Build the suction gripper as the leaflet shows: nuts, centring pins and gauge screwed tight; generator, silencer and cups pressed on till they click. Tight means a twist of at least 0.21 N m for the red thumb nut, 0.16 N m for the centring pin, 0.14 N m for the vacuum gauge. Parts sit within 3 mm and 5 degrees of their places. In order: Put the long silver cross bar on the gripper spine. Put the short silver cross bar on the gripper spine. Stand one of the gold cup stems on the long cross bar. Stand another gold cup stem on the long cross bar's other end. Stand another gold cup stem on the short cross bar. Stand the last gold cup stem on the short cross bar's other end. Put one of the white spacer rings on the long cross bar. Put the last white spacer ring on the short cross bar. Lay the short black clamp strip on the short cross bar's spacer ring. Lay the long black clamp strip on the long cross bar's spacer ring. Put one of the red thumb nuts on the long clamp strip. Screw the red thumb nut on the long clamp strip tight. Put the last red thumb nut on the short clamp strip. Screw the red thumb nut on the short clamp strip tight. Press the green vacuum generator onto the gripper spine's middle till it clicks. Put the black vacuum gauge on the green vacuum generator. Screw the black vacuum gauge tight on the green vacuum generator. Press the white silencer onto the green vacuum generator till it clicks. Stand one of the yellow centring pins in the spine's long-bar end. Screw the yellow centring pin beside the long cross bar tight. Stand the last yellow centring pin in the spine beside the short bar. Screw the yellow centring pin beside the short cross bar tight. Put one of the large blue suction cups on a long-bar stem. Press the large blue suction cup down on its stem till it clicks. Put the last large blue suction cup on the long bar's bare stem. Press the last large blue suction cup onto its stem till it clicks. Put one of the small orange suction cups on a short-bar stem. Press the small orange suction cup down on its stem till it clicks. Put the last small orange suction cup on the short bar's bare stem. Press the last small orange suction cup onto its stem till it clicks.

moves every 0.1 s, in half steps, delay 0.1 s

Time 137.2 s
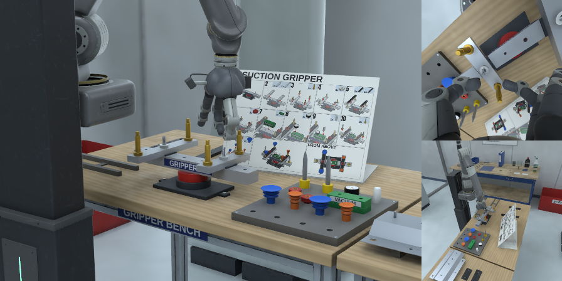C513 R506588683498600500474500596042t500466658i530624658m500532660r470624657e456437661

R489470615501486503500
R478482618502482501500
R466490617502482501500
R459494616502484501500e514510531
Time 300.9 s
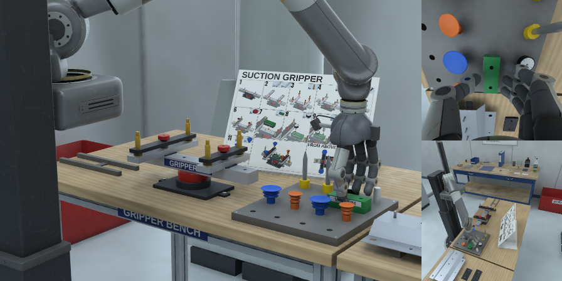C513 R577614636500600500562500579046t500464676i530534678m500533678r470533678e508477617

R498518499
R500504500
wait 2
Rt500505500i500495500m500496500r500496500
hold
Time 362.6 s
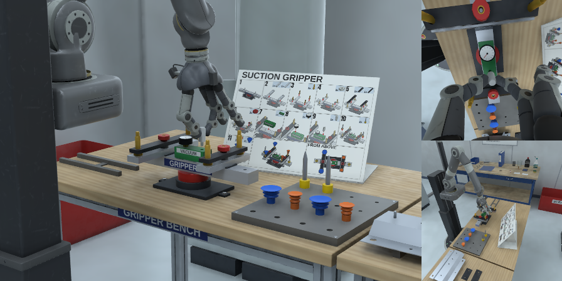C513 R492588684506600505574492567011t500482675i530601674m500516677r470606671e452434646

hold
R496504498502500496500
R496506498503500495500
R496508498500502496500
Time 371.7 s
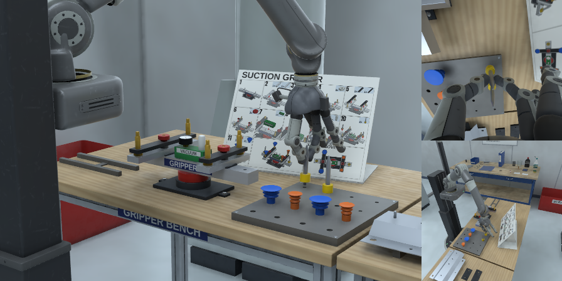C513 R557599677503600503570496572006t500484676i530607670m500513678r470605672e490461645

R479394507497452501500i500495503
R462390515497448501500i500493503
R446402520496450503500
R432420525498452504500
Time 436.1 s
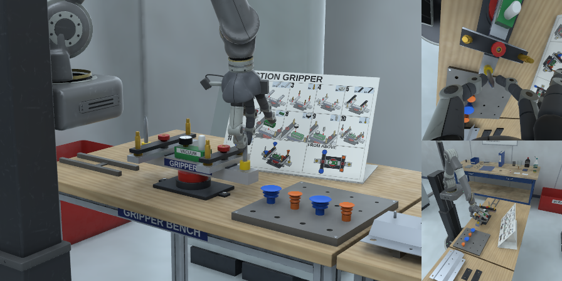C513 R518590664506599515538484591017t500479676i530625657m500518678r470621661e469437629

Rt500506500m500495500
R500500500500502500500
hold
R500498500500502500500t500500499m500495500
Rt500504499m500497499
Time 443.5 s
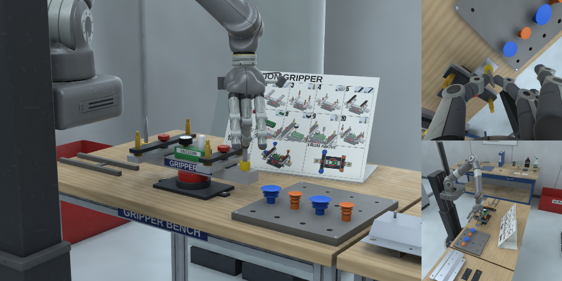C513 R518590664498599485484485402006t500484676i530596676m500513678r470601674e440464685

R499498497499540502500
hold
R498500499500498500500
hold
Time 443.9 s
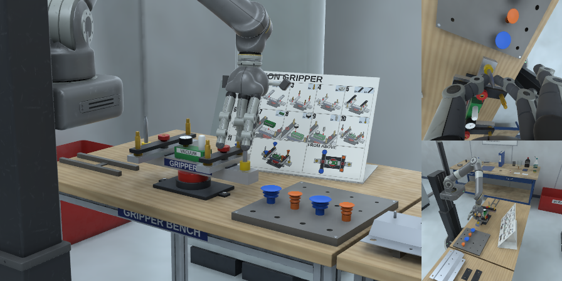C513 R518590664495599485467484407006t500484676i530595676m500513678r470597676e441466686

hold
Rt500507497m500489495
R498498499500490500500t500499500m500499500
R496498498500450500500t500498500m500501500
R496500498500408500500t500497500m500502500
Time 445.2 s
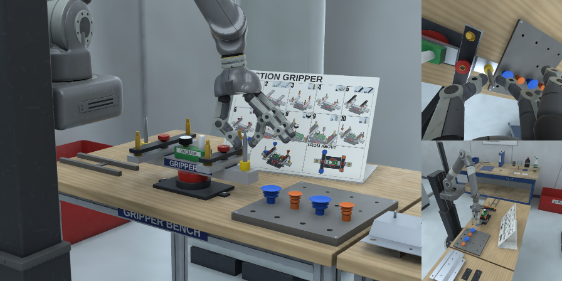C513 R518590664515599497598484487016t500479676i530612667m500518678r470613667e453440655

R501498498500414500500i500511492r500510492
R498500499500414500500
R501500498502416501500
R501498498501414503500i500501499
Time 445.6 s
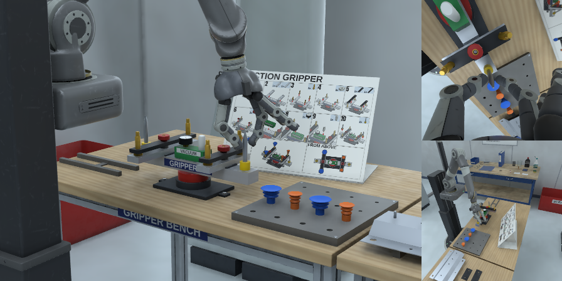C513 R518590664514599508584484552016t500479676i530624657m500518678r470623659e462436640

R501500498501412503500
R503500499502424501500
R501500498502458501500
hold
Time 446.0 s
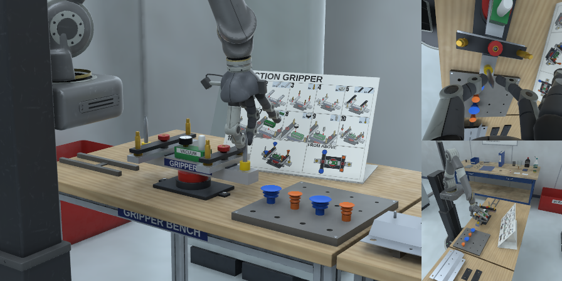C513 R518590664507599514539484591016t500479676i530625657m500518678r470624657e469436630

R499500502499500502500
hold
hold
hold
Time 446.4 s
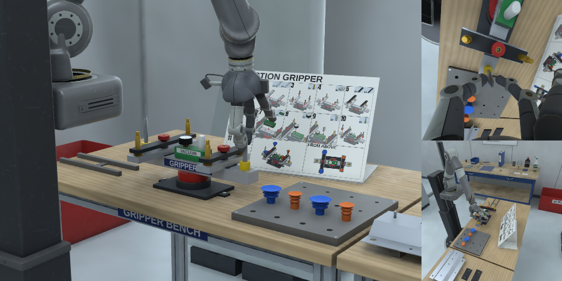C513 R518590664506599514538485591016t500479676i530625657m500518678r470624657e469437630

Rt500502500m500498500
R498500499500502500500t500506500m500495500
hold
R500500500500502500500t500501500m500495500
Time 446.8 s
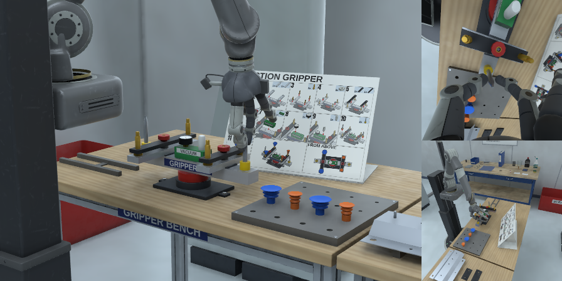C513 R518590664506599514539485591011t500481676i530625657m500516678r470624657e469437630

Rm500495500
R501500503500508500500t500506498i500498502m500492497r500499500
R500500500500542500500t500513495i500493506m500486493r500496504
R498502499500576500500t500518493m500480490r500492506e465498550
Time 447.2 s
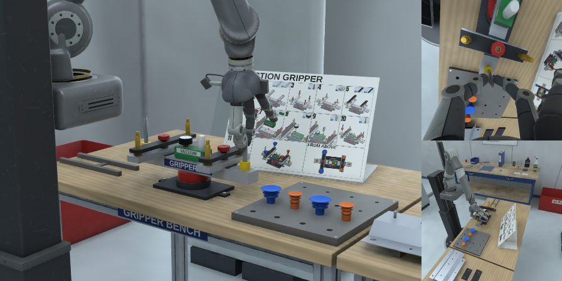C513 R518590664507599514546485588008t500482676i530624658m500513678r470623658e468436632

R499500502501590498500i500492506r500492506
R499500502499588497500i500492506m500479490r500492506
R499500502498586499500i500492506r500492506
R501500503500588500500i500492505r500492505
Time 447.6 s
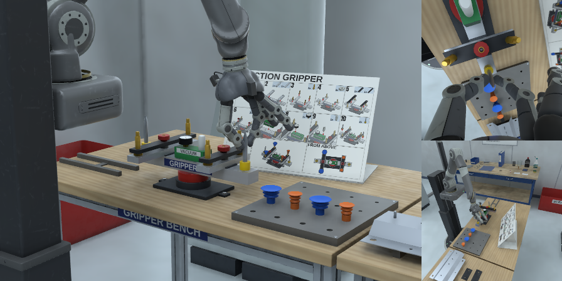C513 R518590664514599506590484540006t500484676i530614665m500513678r470614665e458437646

R502500501500588500500i500492505r500492505
R500500500498594499500i500492505r500492505
R500500500498600499500i500492505r500492505
R500500500498604499500i500492505r500492505
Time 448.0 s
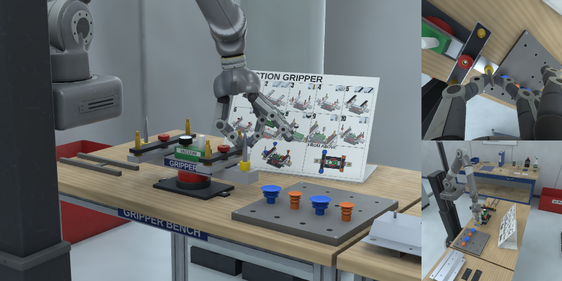C513 R518590664514599496594485470006t500484676i530605671m500513678r470605671e448444663

R501500498498604499500
R501500498498604499500i500497501r500496502
R501500498500604500500
R501500498500602500500
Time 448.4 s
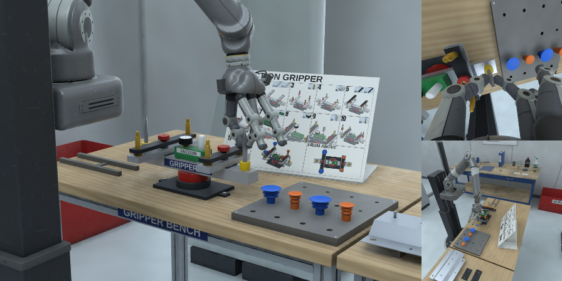C513 R518590664507599486543485411006t500484676i530598675m500513678r470598675e441456679

R499500497498592499500i500497501r500498500
R498500499498554499500
R498500499500516500500
hold
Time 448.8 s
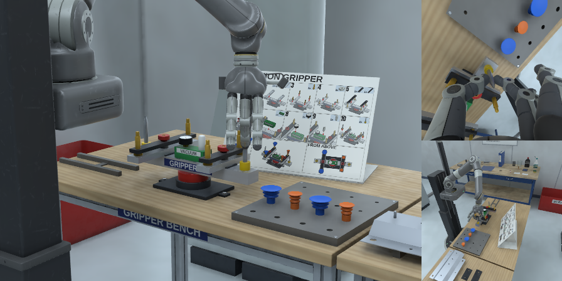C513 R518590664499599484490484402006t500484676i530596676m500513678r470595676e440463684

hold
Rt500511496m500485494r500499500
R496498498499490502500t500503499m500495498r500499500
R496500498499454502500t500499500m500501500r500501500
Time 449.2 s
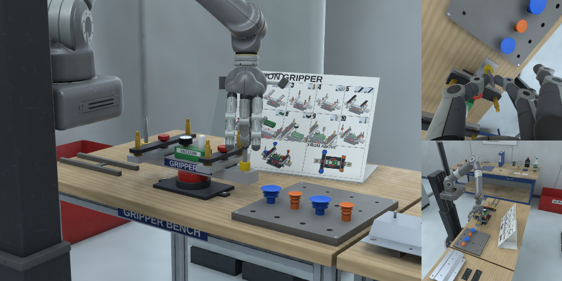C513 R518590664499599484492484402007t500483676i530595676m500513678r470594676e440463684

R496500498500424500500t500498500m500502500r500501500e501462471
R497500496500442500500t500497500m500503500
Rt500496499i500502499m500504499r500501499
R500500500t500487499i500515492m500513500r500514492
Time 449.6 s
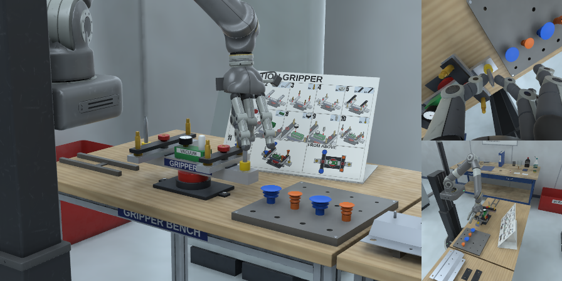C513 R518590663505599485529484406014t500480676i530595676m500516678r470596676e440457680

Rt500485499i500520489r500520488
Rt500490500i500520488r500519489
R500506500502500501500t500497500i500515489r500512492
R500520500506500501500i500510492r500509494
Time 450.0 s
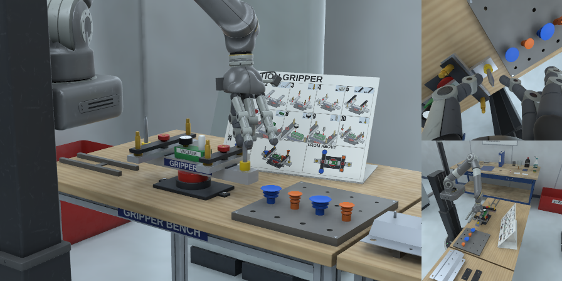C513 R518590664504599485529485406037t500468676i530617663m500528678r470616664e441457680

R501534498510500503500i500507494r500508494
R502544496512500503500r500506495
R502544496512500503500i500502498
R501536498512500503500r500501499
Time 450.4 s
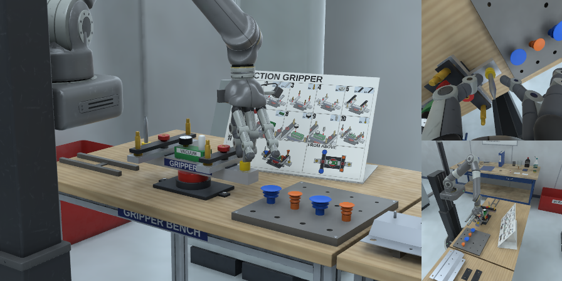C513 R518600663502600493530492405036t500469676i530624658m500528678r470622659e450459678

R500524500508500502500r500504496
hold
Rr500504496
hold
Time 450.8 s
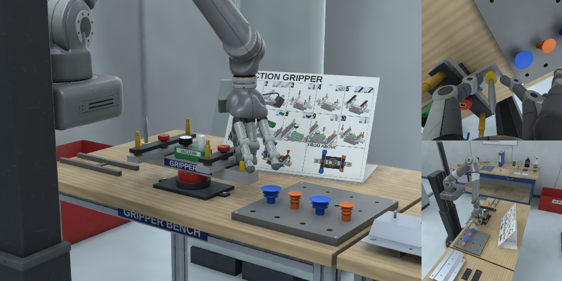C513 R518603663501600496530496405036t500469676i530624657m500528678r470622659e453459677

hold
hold
Rt500503500m500496500r500503497
Rt500505500m500494500
hold
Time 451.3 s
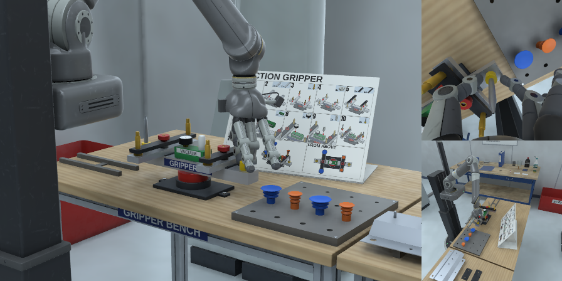C513 R518603663501600496530496405034t500470676i530624657m500527678r470622660e453459677

Rt500505500m500494500r500503497
Rt500505500m500494500
Rt500500501m500494500
Rt500504499m500492497r500503497
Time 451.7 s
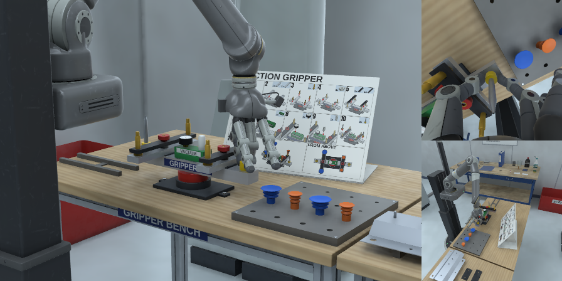C513 R518603663501600496530496405024t500474676i530624657m500521679r470621661e453459676

Rt500516493i500494505m500475488r500500499
Rt500528487i500493506m500460477r500497502
Rt500531485i500493506m500456473r500494505
Rt500531485i500492506m500455473r500495504
Ri500492506r500496503
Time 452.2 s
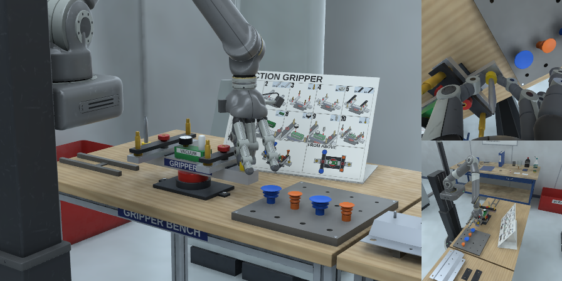C513 R518603663501600496530496405020t500476675i530618663m500519678r470613667e454459677

Rt500530486i500492506r500497502
Ri500492505r500497502
Ri500492505r500498501
Ri500493504r500498501
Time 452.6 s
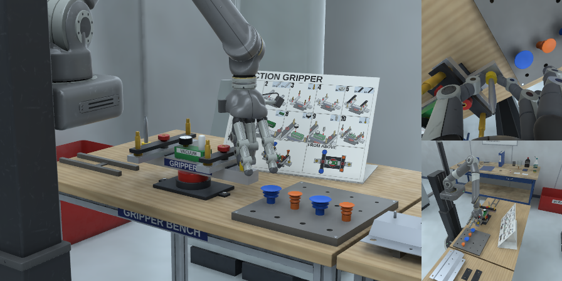C513 R518603663501600496530496405020t500476675i530608670m500519678r470609669e453459677

Ri500493504r500497502
Ri500494503r500495503
hold
Ri500496502r500498501
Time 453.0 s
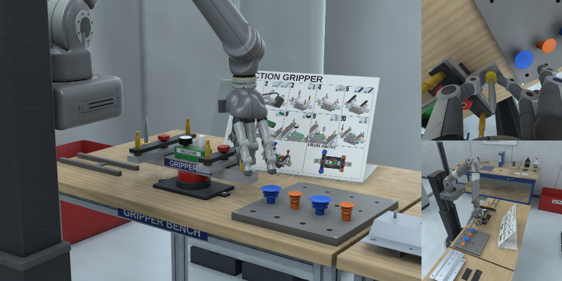C513 R518603663501600496530496405020t500476675i530600674m500519678r470605672e453459677

Ri500496502r500498501
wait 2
R500496500502534501500i500498500r500498501
R500496500502568501500
R500498500500580500500
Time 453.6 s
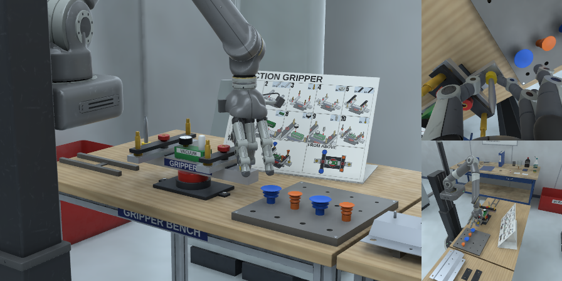C513 R518603663500600497512497401020t500476675i530595676m500519678r470602673e452462679

R500496500500574500500r500498501
R500496500500546500500
hold
R503496499501504498500
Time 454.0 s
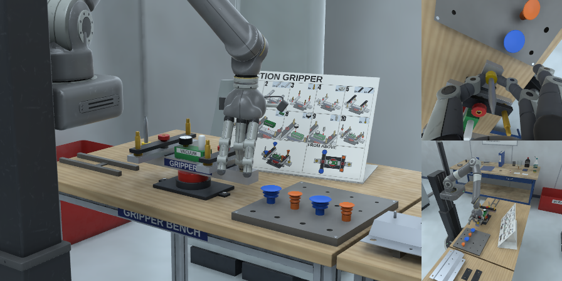C513 R518603664498600496470496405020t500476675i530594676m500519678r470600674e449466683

Rr500498501
hold
Rt500523490m500465482r500499500
Rt500508497m500487495r500501500
Rt500499500m500501500
Rt500498500m500501500
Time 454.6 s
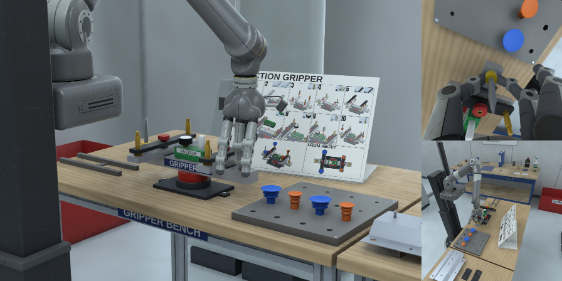C513 R518603664499600497469496405021t500476675i530594676m500520678r470600675e449465683

hold
R501500498
Ri500502499m500500499r500501499
hold
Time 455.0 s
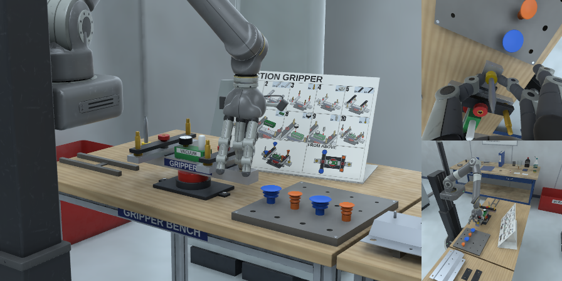C513 R518602663499600497468497405026t500474675i530595676m500522678r470600675e449465683

hold
Rm500499500
Ri500529482r500524483
Rt500504499i500526484m500494498r500521486
R499502497t500507498i500513492m500488496r500509493
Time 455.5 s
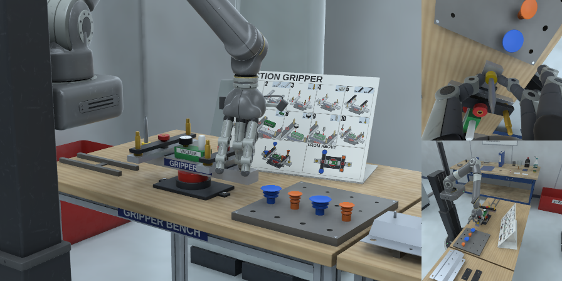C513 R518603663499600497469497405024t500474675i530620662m500521677r470619662e449465683

Rt500508498m500488496r500496503
Ri500494505m500490497r500492506
Rt500506499i500498502m500493498r500492505
Rt500504499i500499501m500495499r500492505
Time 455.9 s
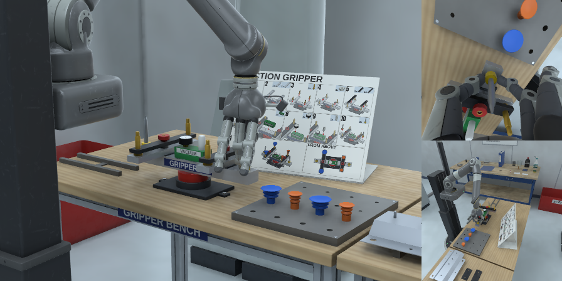C513 R518603663499600497469497405023t500474675i530611668m500520677r470612667e449465683

R500488500t500502499i500499500m500497499r500499501
R500468500t500500499i500501500m500499500r500506497
R501440498t500499500m500501500
R498414499t500494500i500505497m500508500r500506496
